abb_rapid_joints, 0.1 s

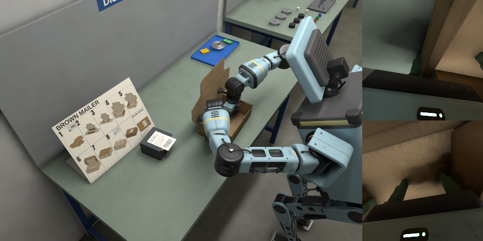R joints 138 -2 -109 74 109 -76 67, 528 63 15, 1 0 -100, 6 -100 0, 79. L joints 131 46 -99 102 105 -93 58, 481 236 21, -23 -1 -97, 6 -100 0, 12. Torso joints 303. Base. Camera 82 1071 1102, 42 -55 -72, -81 -59 -2
T_ROB_R: MoveAbsJ [137.6,-2.2,-109.1,73.5,109.2,-75.7,67.3], vmax, fine, tool0;
T_ROB_R: g_MoveTo 79.3;
T_ROB_L: MoveAbsJ [130.9,46.3,-98.8,101.8,105.5,-92.8,58.3], vmax, fine, tool0;
T_ROB_L: g_MoveTo 11.7;
Set_torso [303.0];
Set_base [0.0,0.0,0.0];

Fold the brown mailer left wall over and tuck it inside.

T_ROB_R: MoveAbsJ [136.5,-2.6,-109.7,72.9,108.9,-75.2,67.1], vmax, fine, tool0;
T_ROB_R: g_MoveTo 79.7;
T_ROB_L: MoveAbsJ [129.1,45.8,-99.8,100.8,105.6,-92.1,57.8], vmax, fine, tool0;
T_ROB_L: g_MoveTo 9.6;
Set_torso [301.8];
Set_base [0.0,-0.1,0.0];
